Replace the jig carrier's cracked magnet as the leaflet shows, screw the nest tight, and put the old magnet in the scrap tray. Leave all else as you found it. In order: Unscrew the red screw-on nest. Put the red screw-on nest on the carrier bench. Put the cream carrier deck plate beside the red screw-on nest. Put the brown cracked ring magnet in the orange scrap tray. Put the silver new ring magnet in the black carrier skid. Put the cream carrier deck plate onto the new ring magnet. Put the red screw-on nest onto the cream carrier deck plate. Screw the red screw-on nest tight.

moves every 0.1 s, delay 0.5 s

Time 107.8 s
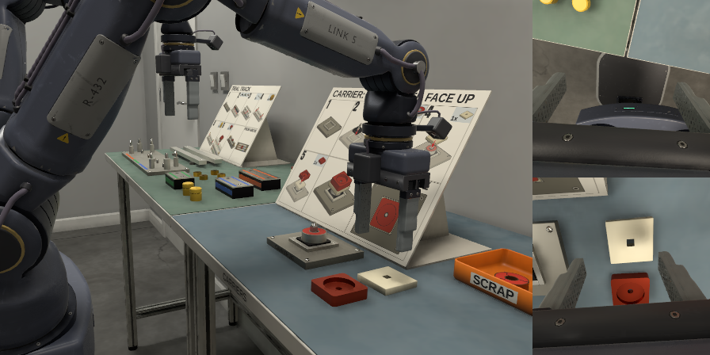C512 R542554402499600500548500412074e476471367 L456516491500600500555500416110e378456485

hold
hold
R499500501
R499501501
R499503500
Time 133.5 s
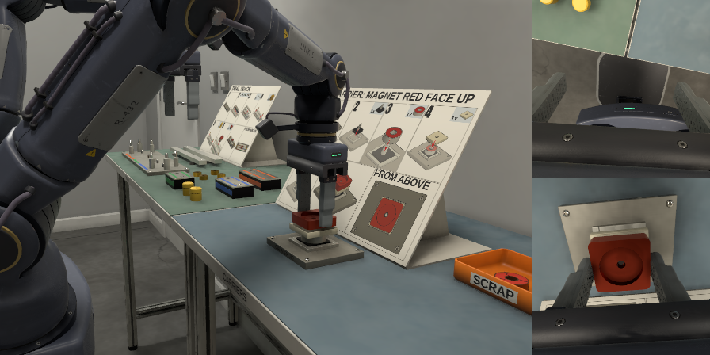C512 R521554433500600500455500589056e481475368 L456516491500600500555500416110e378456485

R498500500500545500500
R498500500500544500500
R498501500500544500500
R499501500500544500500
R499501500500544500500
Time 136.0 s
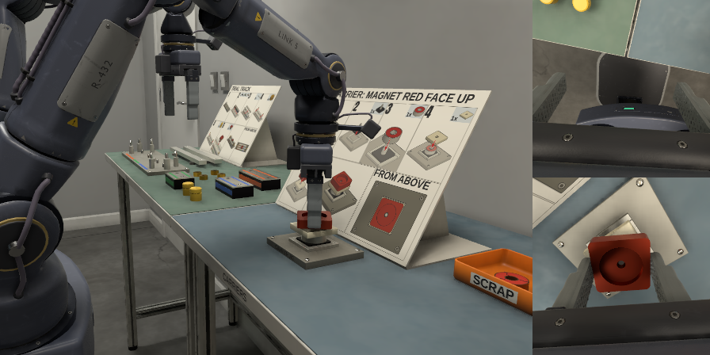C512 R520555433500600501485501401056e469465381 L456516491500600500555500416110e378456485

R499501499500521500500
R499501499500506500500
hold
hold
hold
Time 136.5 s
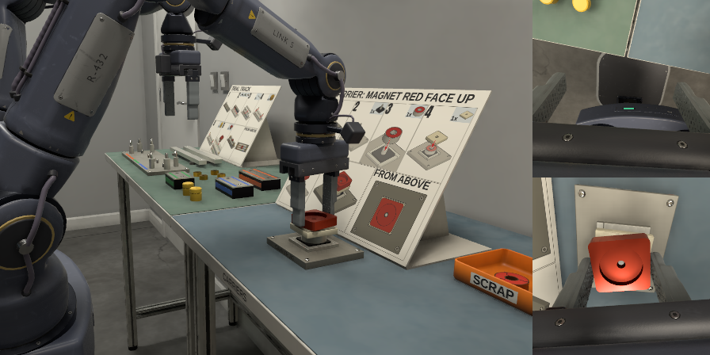C512 R521555433501600500416501445056e466464385 L456516491500600500555500416110e378456485

R499499500500500500500
hold
hold
hold
R499499499500500500530
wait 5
R499500500500496500500
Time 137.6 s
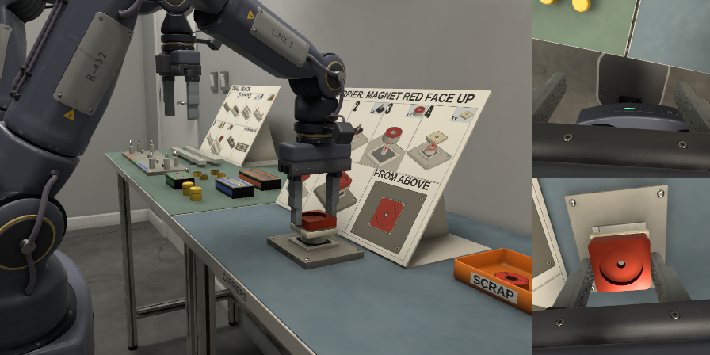C512 R521555433501600500410500456056e466463386 L456516491500600500555500416110e378456485

R499501500500478500500
R499501500500458500500
R499500499500449500500
R499500499500449500500
R499500500500449500500
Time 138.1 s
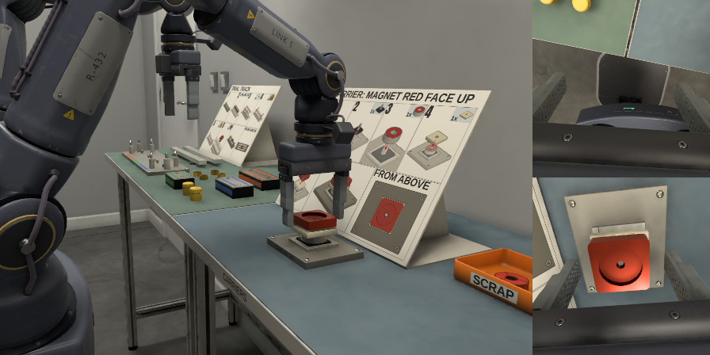C512 R521555433500600500410500456086e466463386 L456516491500600500555500416110e378456485

R499499500500449500500
R499499499500449500500
R499499499500448500500
R499499500500448500500
R500498500500449500500
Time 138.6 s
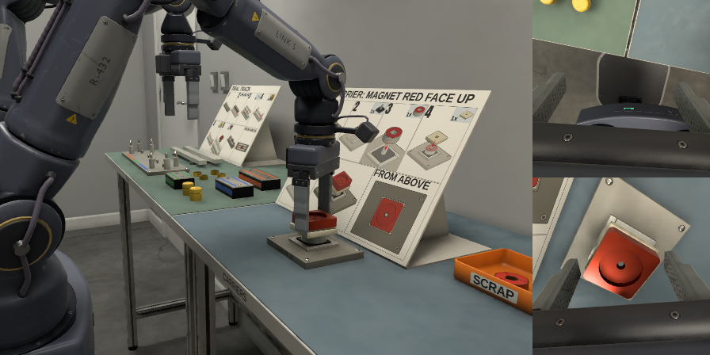C512 R520555433500600500462500407086e468464383 L456516491500600500555500416110e378456485

R500499500500449500500
R499499499500449500500
R498499499500448500500
R499499500500448499500
R499499500500449499500
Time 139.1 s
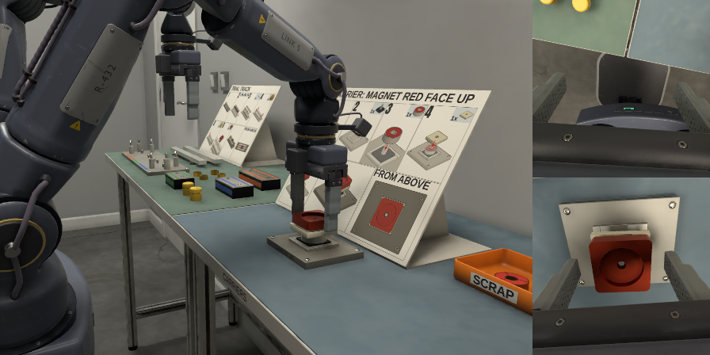C512 R520555433500600500556500417086e471466379 L456516491500600500555500416110e378456485

R499499500500449500500
R499500500500450500500
R499500500500448500500
R499499500500449500500e509508492
R500499500500450500500
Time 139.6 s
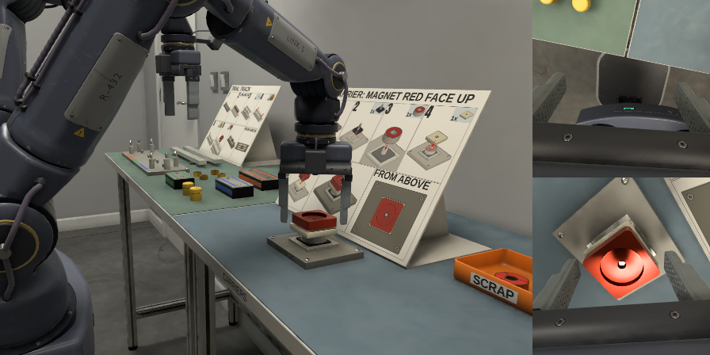C512 R520555432500600500600500501086e474468376 L456516491500600500555500416110e378456485

R500500499500448500500
R499499500500448500500
R499499500500448500500
R499499499500452500500
R499499499501470500500
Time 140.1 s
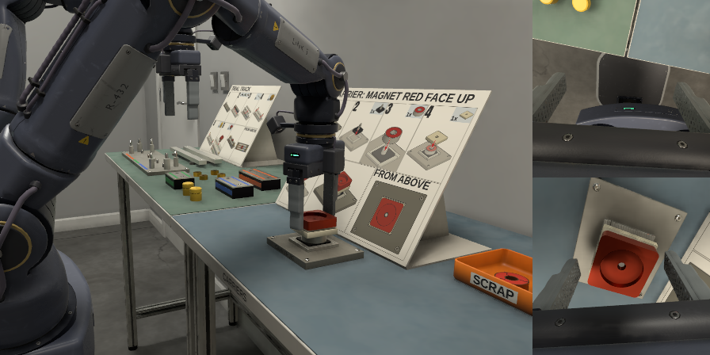C512 R521555433500600500555500583086e478471372 L456516491500600500555500416110e378456485

hold
R499499500500499499500
hold
hold
R499499500500500500460
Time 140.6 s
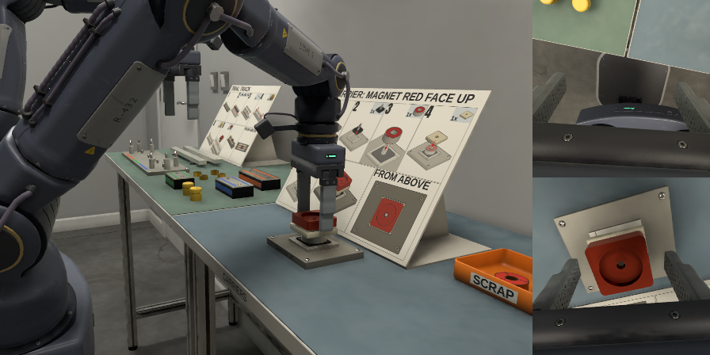C512 R521555433500600500463500593086e481475369 L456516491500600500555500416110e378456485

R499499500500500500460
R499499500500500500460
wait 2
R499500500500500500460
R499500500500500500460
R499500500500500500490
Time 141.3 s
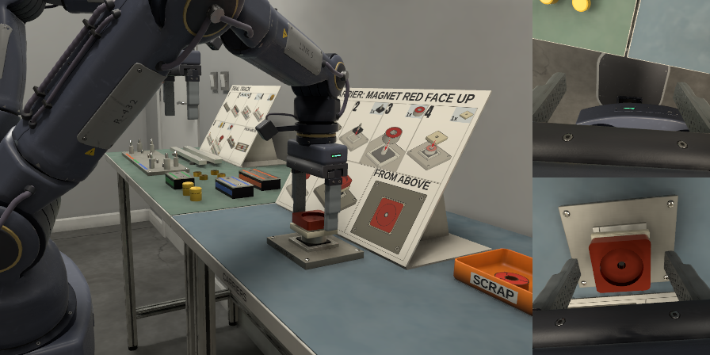C512 R521555432500600500455500589086e481475368 L456516491500600500555500416110e378456485

R499500500500500500490
R499500500500500500490
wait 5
R499500500500522500500
R498500500500544500500
R498500500500551500500
R498500499500552500500
R498500499500552500500
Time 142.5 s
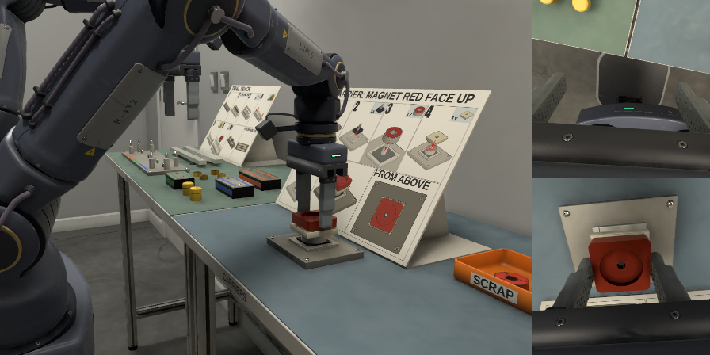C512 R521555432500600500455500589056e481475368 L456516491500600500555500416110e378456485

R498500499500552500500
R498500500500551500500
R498500500500551501500
R498500500500552501500
R498500500500551500500
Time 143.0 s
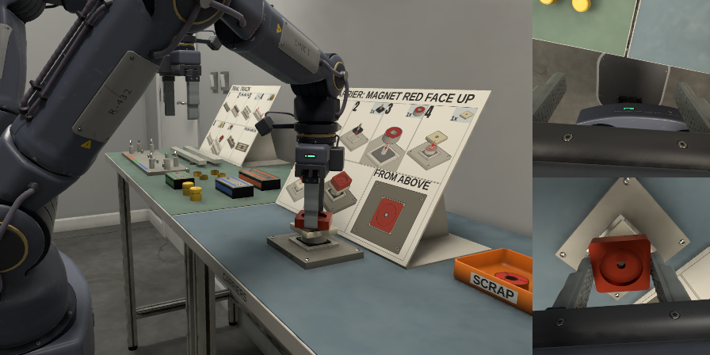C512 R521555432500600500534500594056e478472371 L456516491500600500555500416110e378456485

R498500500500552500500
R498500500500551500500
R498500500500551500500
R499500500500552500500
R499501500500552500500e498499505
